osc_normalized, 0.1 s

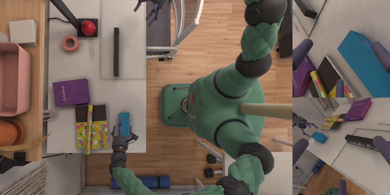R 454 -443 986, 63 73 -25, 76 -65 2, 102. L 572 91 855, 0 -76 -65, -87 32 -38, 95. Camera 453 -32 1761, -2 -3 -100, -100 0 2

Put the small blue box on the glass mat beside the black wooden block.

[0.000, 0.000, 0.000, 0.000, 0.000, 0.000, -1.00, -0.001, 0.003, -0.006, 0.000, 0.000, 0.000, -0.85]
